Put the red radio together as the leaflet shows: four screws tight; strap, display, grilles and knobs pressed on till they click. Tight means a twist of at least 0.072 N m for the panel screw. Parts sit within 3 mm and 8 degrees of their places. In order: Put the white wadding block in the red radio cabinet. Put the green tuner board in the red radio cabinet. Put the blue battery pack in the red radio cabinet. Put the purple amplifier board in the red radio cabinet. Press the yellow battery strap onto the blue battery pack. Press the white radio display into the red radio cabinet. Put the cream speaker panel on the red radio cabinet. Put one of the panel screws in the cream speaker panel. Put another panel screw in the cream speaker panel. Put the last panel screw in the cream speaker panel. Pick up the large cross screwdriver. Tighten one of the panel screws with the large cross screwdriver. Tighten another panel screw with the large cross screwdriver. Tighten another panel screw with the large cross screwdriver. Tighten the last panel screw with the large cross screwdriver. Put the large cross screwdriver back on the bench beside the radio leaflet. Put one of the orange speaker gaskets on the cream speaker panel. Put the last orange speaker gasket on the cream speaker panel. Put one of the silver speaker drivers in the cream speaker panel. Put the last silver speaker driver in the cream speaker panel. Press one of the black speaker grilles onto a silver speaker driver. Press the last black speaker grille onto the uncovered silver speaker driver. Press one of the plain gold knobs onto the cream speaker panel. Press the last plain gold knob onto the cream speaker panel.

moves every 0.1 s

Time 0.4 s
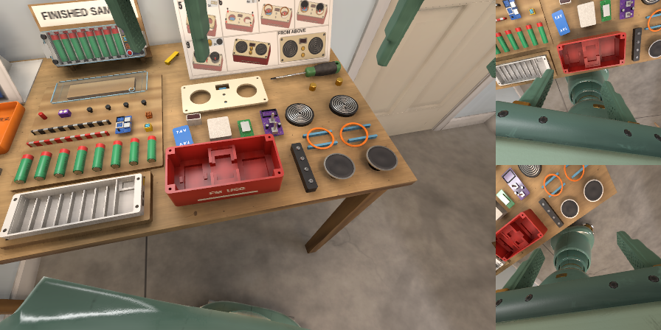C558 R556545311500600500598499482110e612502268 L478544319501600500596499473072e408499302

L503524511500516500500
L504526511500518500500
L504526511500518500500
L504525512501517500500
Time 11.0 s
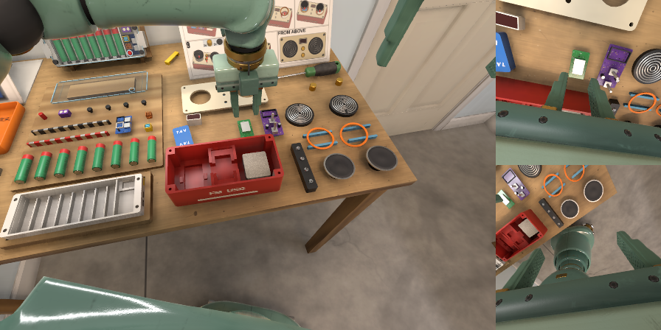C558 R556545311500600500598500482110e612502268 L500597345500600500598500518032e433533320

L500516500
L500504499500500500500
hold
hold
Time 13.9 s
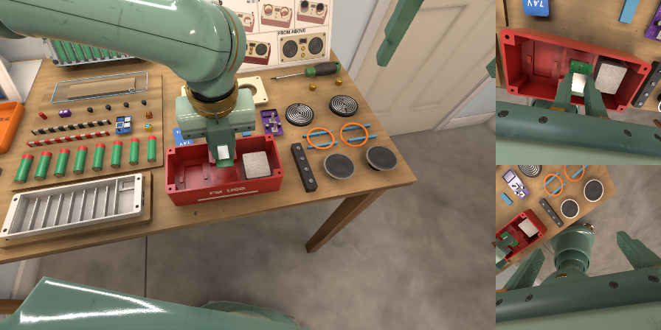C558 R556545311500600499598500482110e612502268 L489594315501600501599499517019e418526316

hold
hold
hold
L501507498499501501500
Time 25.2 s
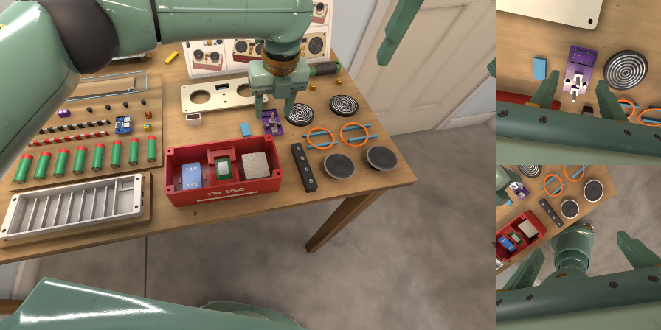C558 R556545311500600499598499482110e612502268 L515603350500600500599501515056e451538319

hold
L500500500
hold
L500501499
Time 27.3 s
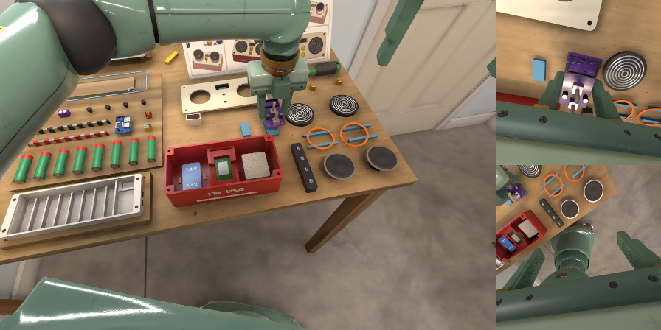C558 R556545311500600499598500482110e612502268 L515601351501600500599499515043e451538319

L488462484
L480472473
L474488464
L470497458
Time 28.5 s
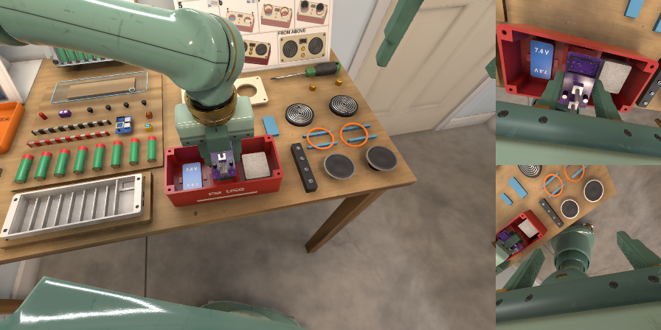C558 R556545311500600499598500482110e612502268 L489595314501600500599499516043e418528316

hold
hold
L499508500501500502500
L498517500501500504500
L499519500
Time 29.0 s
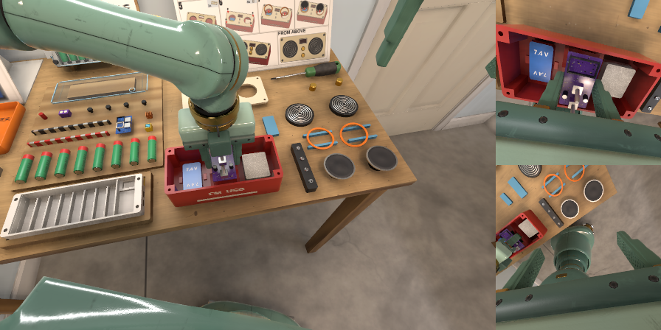C558 R556545311500600500598499482110e612502268 L489599314498600501599502516043e420530317

L500516499
L500509499
hold
hold
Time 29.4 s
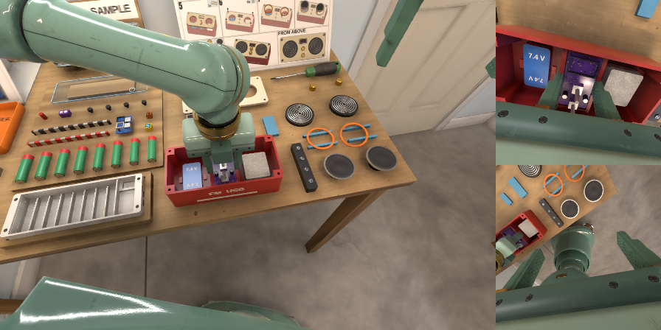C558 R556545311500600500598500482110e612502268 L489604314497600501599503516043e420532317

hold
L500500500501500501514
L500500500501500501506
L500500500500500500500
hold
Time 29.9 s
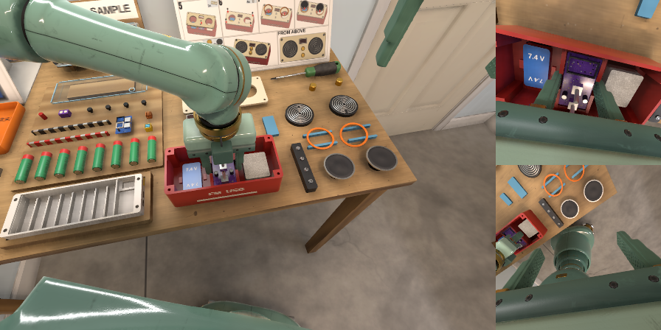C558 R556545311500600499598500482110e612502268 L489604314497600501599503516049e421532317

L500494499
L500485499
L500477500
L499472500
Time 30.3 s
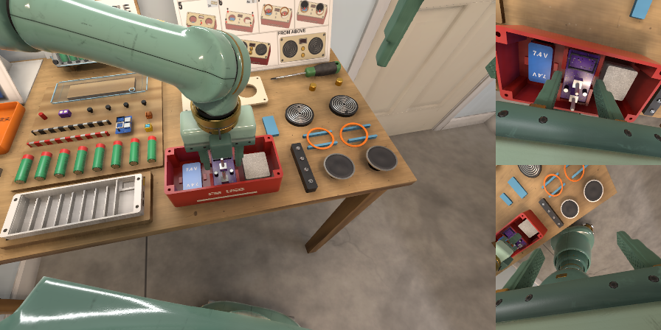C558 R556545311500600499598500482110e612502268 L489598314497600501599503516049e420528317

L495474508502501500500
L487480523505503500500e484493494
L479489536507504500500e478503493
L475496545509505500500e475509492
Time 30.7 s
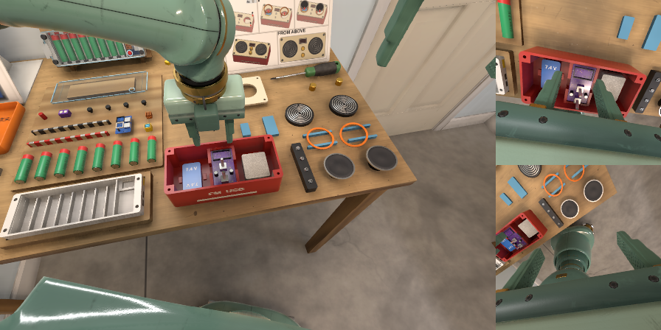C558 R556545311500600500598500482110e612502268 L483589323498600508599501512049e414524314

L473499549510506499500
L472500549511507499500
L473500549511506500500
L473500550511506500500
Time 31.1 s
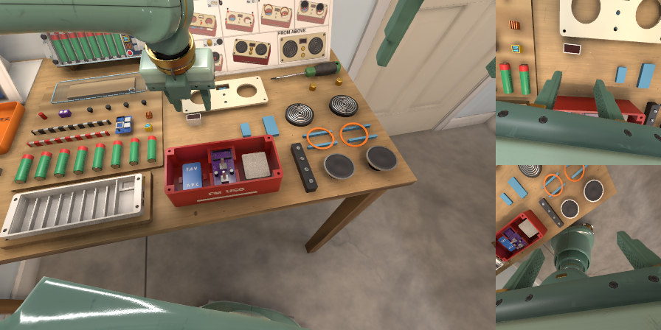C558 R556545311500600500598500482110e612502268 L471589345500597523600499503049e403530310

L473500549511506499500
L473500549511506499500
L473500550512507499500
L473500550512507499500
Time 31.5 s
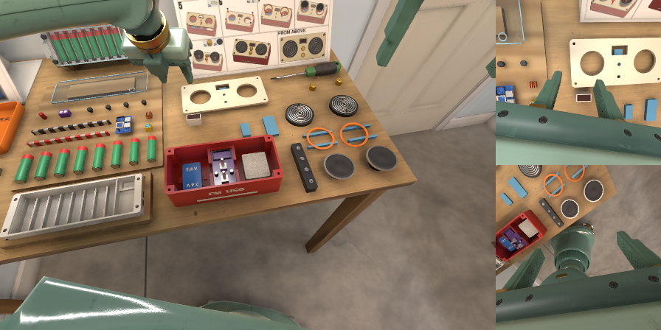C558 R556545311500600500598500482110e612502268 L459589367504593537600498493049e397536307

L473499549511506499500
L473499549511506499500
L473499549512506499500
L473499550512506499500
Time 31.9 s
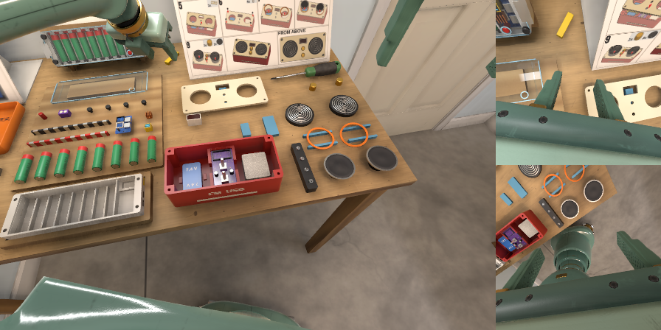C558 R556545311500600500598500482110e612502268 L447589388510586550599499484049e396541305

L477504543510506500500
L485512530507504500500
L493519521505502500500
L500524517
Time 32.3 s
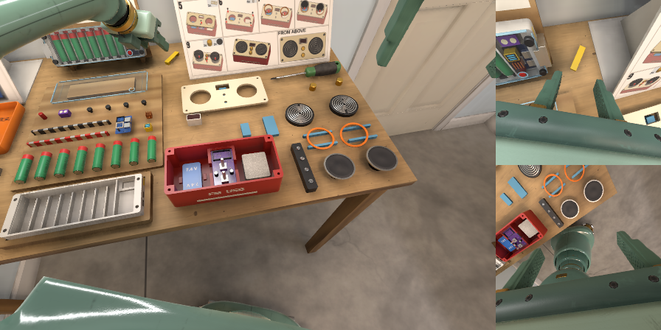C558 R556545311500600500598499482110e612502268 L439594403513581558597500478049e399546307

L504525516
L506523515e519508510
L505516511
L503506505
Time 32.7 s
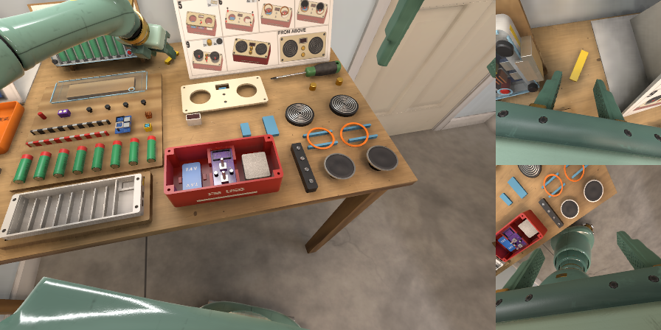C558 R556545311500600499598499482110e612502268 L441603409513580558597501478049e406549311

hold
hold
hold
hold
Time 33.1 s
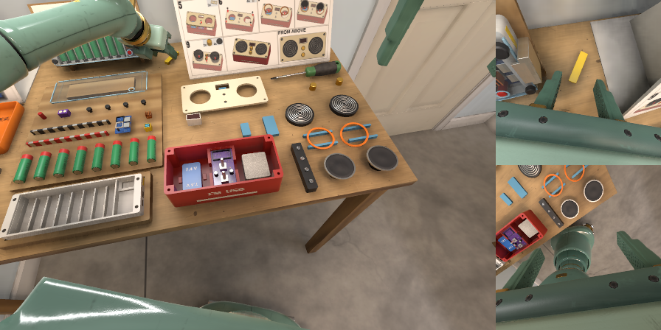C558 R556545311500600499598500482110e612502268 L441603410513580559597501478049e407549311

L499507504500499499482
L497514508
L499516509
L501513508
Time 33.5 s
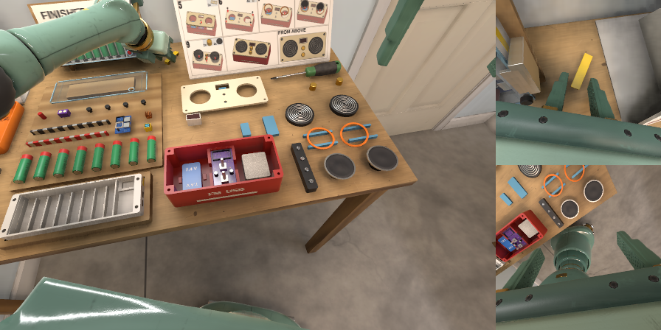C558 R556545311500600499598499482110e612502268 L441609413513580559598499478031e411552312

L502507505
hold
hold
L499499500
L499499500500500500469
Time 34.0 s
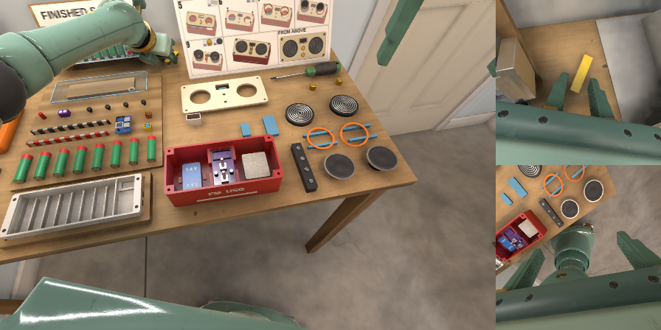C558 R556545311500600499598499482110e612502268 L441610414513580559598500478031e414553313

hold
hold
hold
L500498498
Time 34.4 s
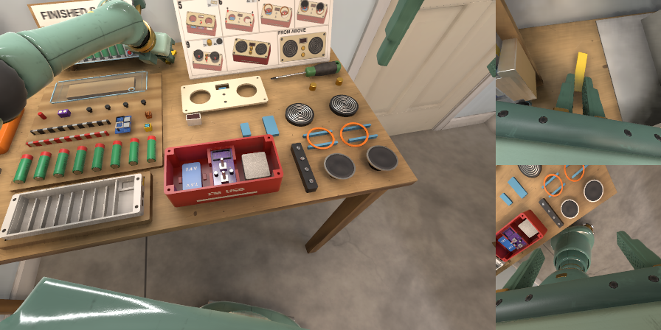C558 R556545311500600499598500482110e612502268 L441610414513580559598500478013e414553313

L499489494
L497479489
L496473484
L497471482
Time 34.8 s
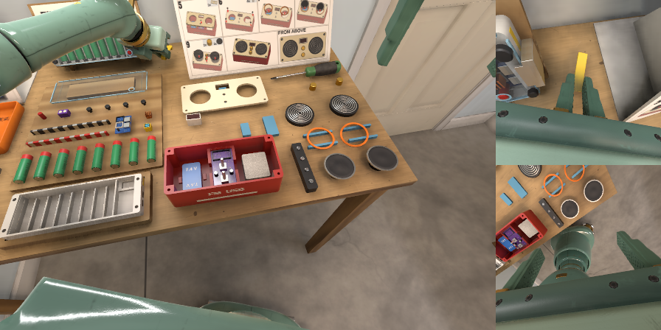C558 R556545311500600499598500482110e612502268 L440602410513580559598500479013e406550311

L502477479499506500500
L507485475499512500500
L509494470500515500500
L510500467500517499500
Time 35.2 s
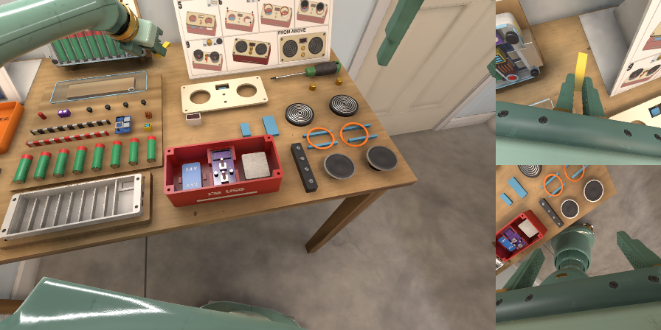C558 R556545311500600499598500482110e612502268 L442596399521580557594501465013e396547305

L511502466499518499500e479498483
L511502465499518500500
L511502464499518500500
L511503464499518499500
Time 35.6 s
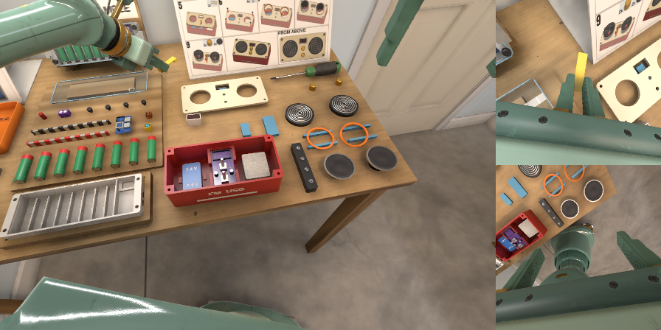C558 R556545311500600499598500482110e612502268 L446597385535580549581500442013e387547298

L511502465500518499500
L511502465500518500500
L511502464499518500500
L511502464499518500500
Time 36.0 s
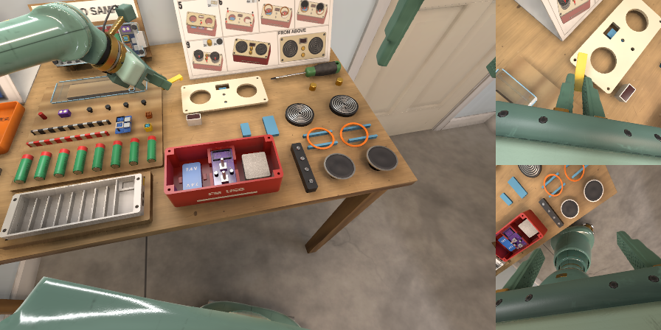C558 R556545311500600499598500482110e612502268 L451598370546580538563501422013e382547292

L510502464499518500500
L510502464499518499500
L510503464499518499500
L509503465500518500500
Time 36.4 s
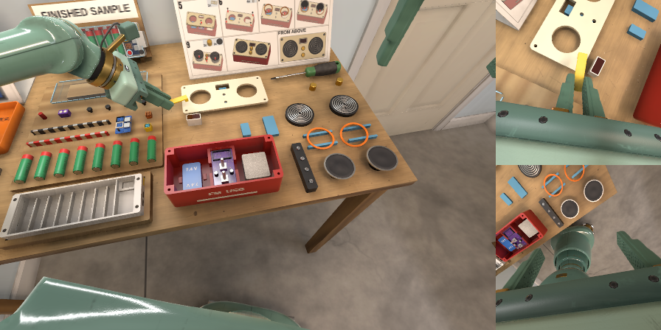C558 R556545311500600499598500482110e612502268 L455599354555580524541500409013e378547287

L509505464500518500500
L509509466500517500500
L506517476499512500500
L503521488499506500500
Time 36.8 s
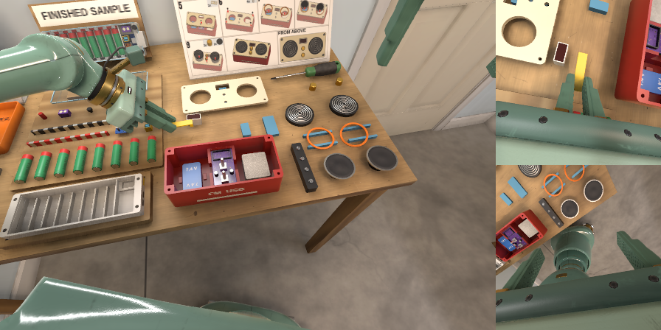C558 R556545311500600500598500482110e612502268 L459604341559580511519500402013e376549284

L502515495e501502501
hold
hold
hold
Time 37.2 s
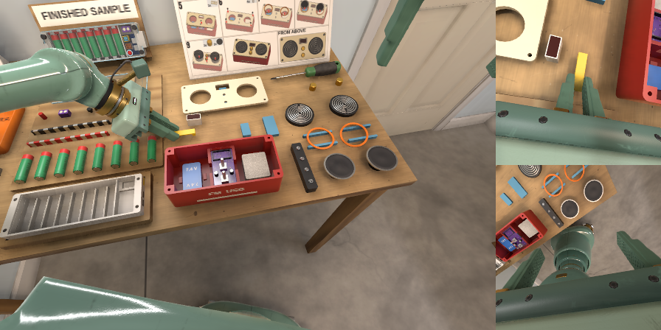C558 R556545311500600500598500482110e612502268 L459608340559580510517500401013e377549285

L500505500
L500510499
L500508499500501499500
hold
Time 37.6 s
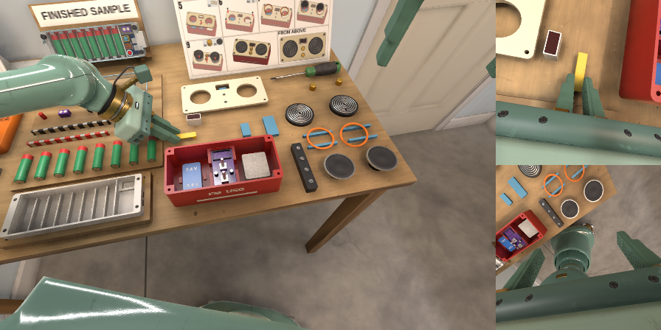C558 R556545311500600499598500482110e612502268 L459611340559580510516500401013e377550285

L500499499500500500500
hold
hold
L500500500500500500515
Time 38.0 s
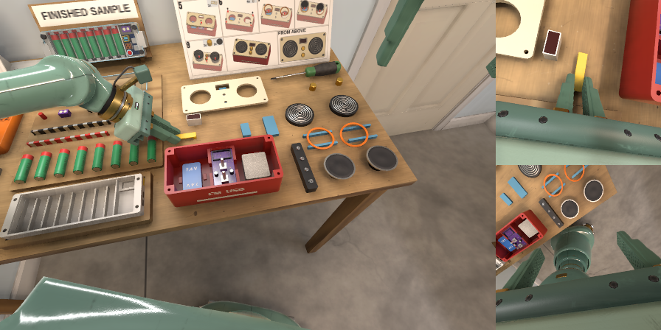C558 R556545311500600499598500482110e612502268 L459611340559580510516500401013e377550285

L500500500500500500513
hold
hold
L499498499
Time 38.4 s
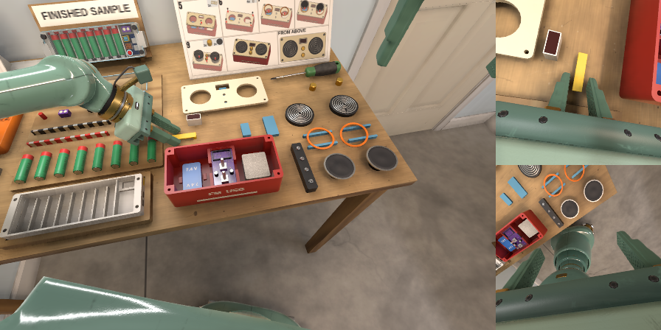C558 R556545311500600499598500482110e612502268 L459611340559580509516500401026e377550285

L496494499
L494489499500500501500
L497486499499500506500
L502487500498500512500
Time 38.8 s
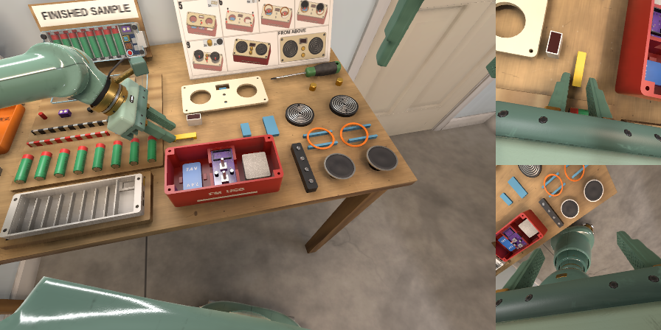C558 R556545311500600500598499482110e612502268 L458606340554583509516500401026e377548285

L505492501498500516500
L505496501497500519500
L505497501497500519500
L505497501497500519500
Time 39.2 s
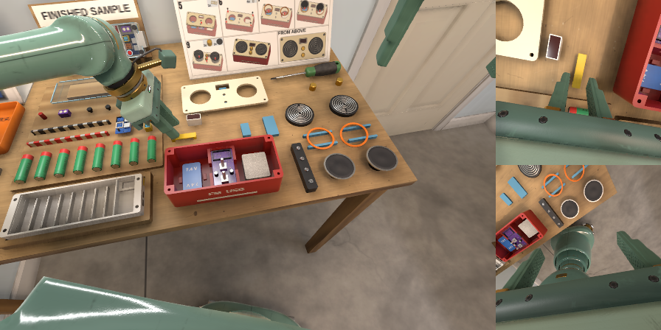C558 R556545311500600499598499482110e612502268 L460604340530595505517500401026e384546294

L504498501497500519500
L504498501498500519500
L504497500498500517500
L503497500498500513500
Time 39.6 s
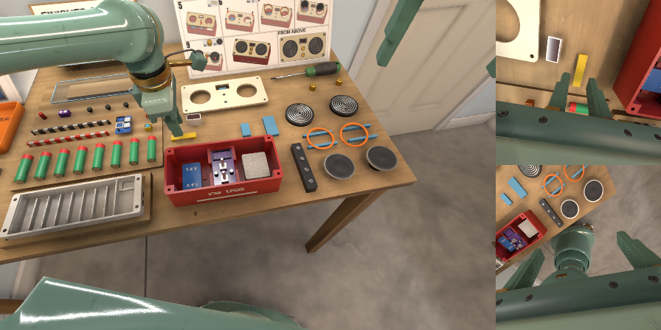C558 R556545311500600499598499482110e612502268 L462603340504600501517500401026e395542305

L501498500499500508500
hold
hold
hold
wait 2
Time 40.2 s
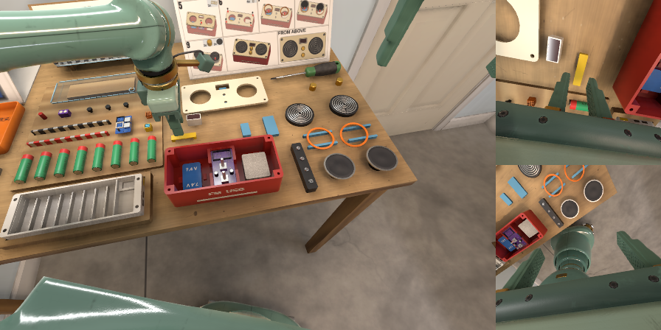C558 R556545311500600499598500482110e612502268 L462603340500600500517500401026e398541307

L501500499
hold
hold
hold
L502507499
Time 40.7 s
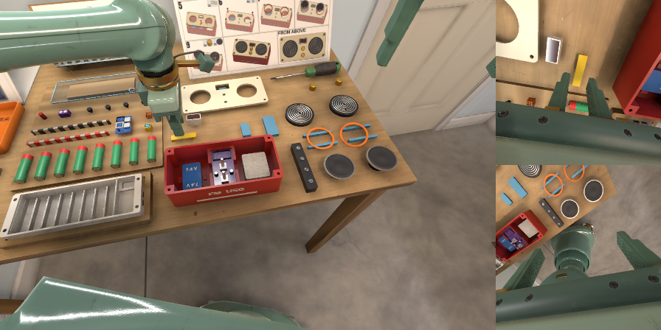C558 R556545311500600499598500482110e612502268 L462603340500600500517500401026e399541307

L503515499500499499500
L502517499
L500514499500500500500
L500508499
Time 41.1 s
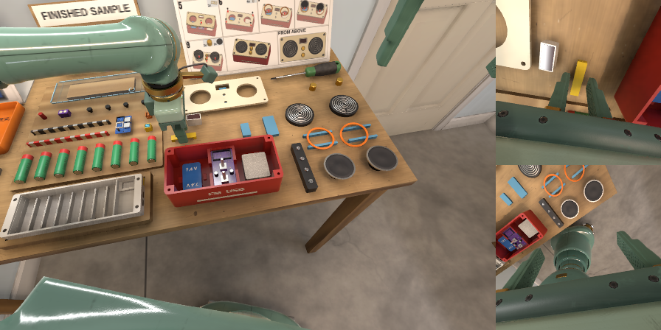C558 R556545311500600499598499482110e612502268 L463610340500600500518500402026e400544308

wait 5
L500499500
hold
hold
L500499499500500500474
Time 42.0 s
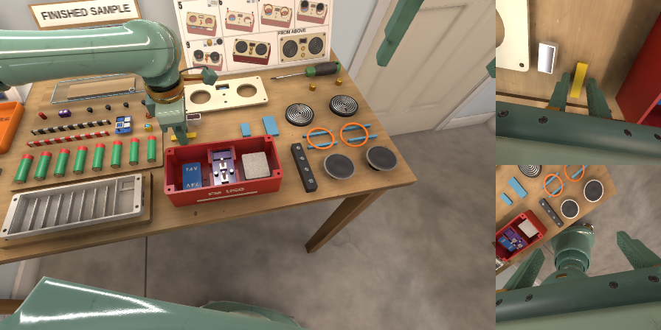C558 R556545311500600499598500482110e612502268 L463611340500600500517500402026e400545308

hold
hold
hold
L500499500
L500496500
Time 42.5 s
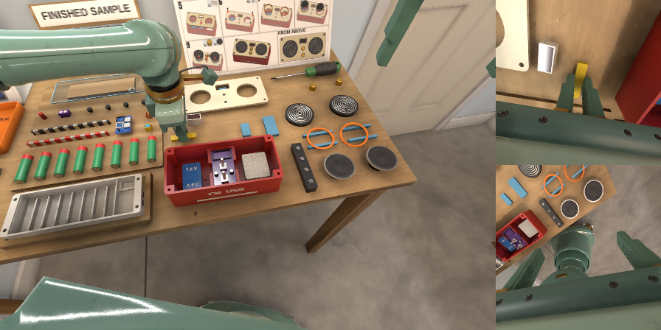C558 R556545311500600499598500482110e612502268 L463610340500600500517500402013e400545308

L500489500
L499474500
L500460499
L502454492e499471500
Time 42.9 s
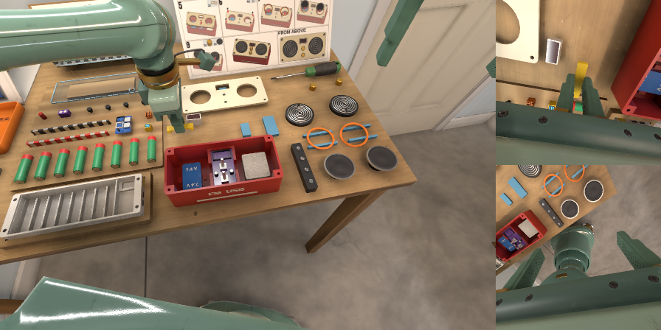C558 R556545311500600499598499482110e612502268 L463600340501600500517500402013e399539308

L505458483
L510475468
L514491455
L516499449499501500500
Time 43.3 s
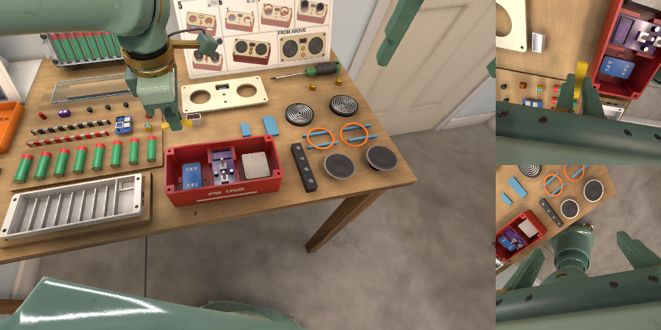C558 R556545311500600499598499482110e612502268 L467588328500600501517501402013e398530307

L516501450
L512510463
L507518478
L503513490
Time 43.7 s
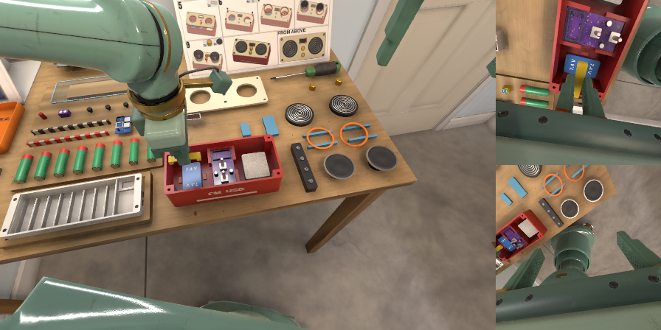C558 R556545311500600499598500482110e612502268 L472592312500600500517500401013e401531309

hold
hold
L501510499
L501521499
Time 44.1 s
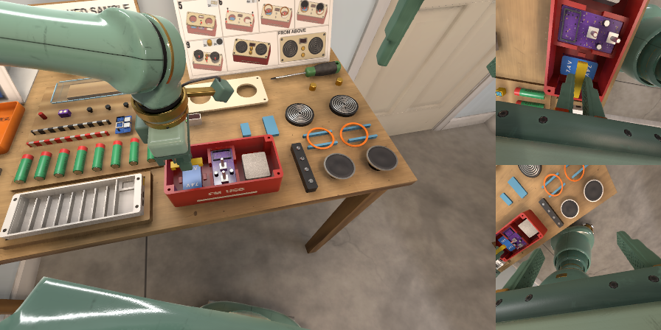C558 R556545311500600500598500482110e612502268 L473595311500600500517500401013e401533309

L500525499
L500524499501501500500
L500520499
L500514499
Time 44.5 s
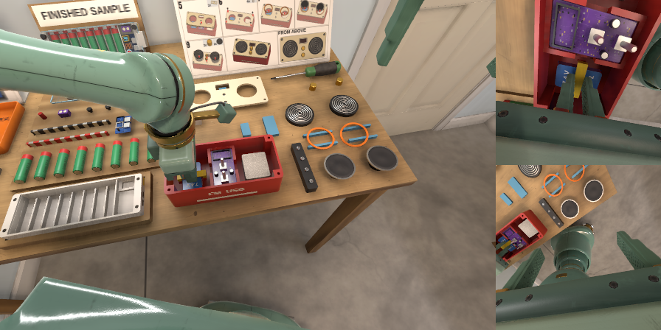C558 R556545311500600500598500482110e612502268 L473606311500600500516500401013e402540310

L500507499
L500505499
hold
hold
L500502499
